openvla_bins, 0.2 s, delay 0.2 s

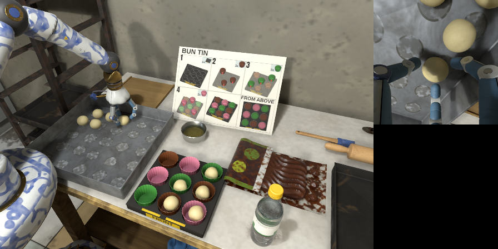R -268 -31 1091, 3 76 65, 36 -61 70, 54, tips 0 -35 146, 30 18 146, -30 17 146. Base. Camera 706, -3 -76 -64

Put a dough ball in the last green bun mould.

128 128 128 128 128 128 95 128 129 128 128 128 128 128 128 128 128 128 128
